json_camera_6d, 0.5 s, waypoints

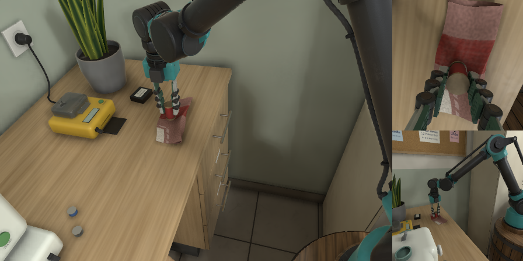R -79 -68 849, 7 72 69, 96 12 -23, 27. Camera 1343, -7 -72 -69
{"arm": {"position": [-0.079, -0.068, 0.849], "rotation": [0.254, -0.686, 0.682, 0.964, 0.125, -0.233], "gripper": 0.027}}

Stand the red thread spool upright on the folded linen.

{"arm": {"position": [-0.078, -0.062, 0.856], "rotation": [0.254, -0.685, 0.683, 0.964, 0.121, -0.237], "gripper": 0.041}}
